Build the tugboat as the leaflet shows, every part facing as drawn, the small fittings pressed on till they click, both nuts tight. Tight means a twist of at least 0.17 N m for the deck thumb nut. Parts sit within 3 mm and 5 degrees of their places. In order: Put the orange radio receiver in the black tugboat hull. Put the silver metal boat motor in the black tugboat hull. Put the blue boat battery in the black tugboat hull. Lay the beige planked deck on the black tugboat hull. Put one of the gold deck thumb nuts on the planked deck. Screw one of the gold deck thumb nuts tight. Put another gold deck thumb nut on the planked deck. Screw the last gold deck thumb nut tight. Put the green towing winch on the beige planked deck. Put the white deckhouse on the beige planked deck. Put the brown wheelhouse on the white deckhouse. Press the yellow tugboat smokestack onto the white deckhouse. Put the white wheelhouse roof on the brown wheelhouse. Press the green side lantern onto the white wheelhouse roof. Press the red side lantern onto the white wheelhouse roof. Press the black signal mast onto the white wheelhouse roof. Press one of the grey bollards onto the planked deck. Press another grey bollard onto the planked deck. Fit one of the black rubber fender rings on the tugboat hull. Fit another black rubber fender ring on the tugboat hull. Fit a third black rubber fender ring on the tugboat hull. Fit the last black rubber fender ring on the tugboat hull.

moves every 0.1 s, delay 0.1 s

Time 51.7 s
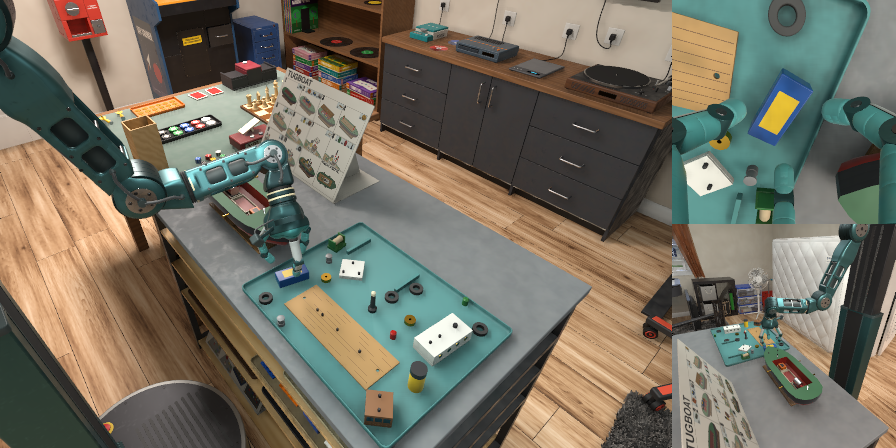C539 R473671431500600499459500591069t500457653i537521652m463522653e408611417

hold
R500500500
R500501500
R500506500
R501512500501501500500
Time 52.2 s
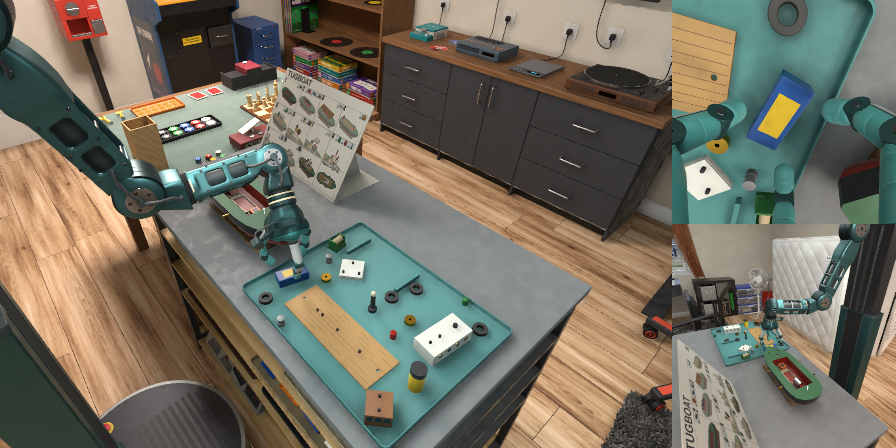C539 R473672431500600500459500591069t500457653i537521652m463522653e408611417

R501516501
R501515501
R500510500
hold
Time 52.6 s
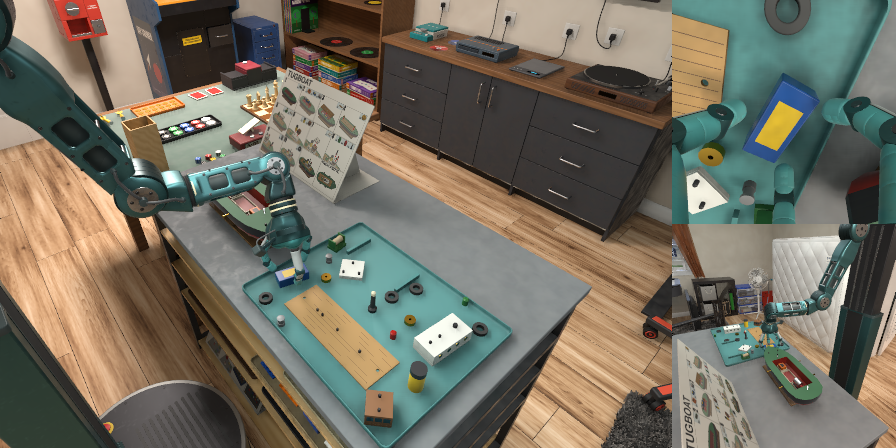C539 R474678431500600500460500592069t500457653i537521652m463522653e409611417

hold
Rt500504500i498499500m503498500
Rt500509500i493496500m508496500
Rt500513500i490494500m511494500
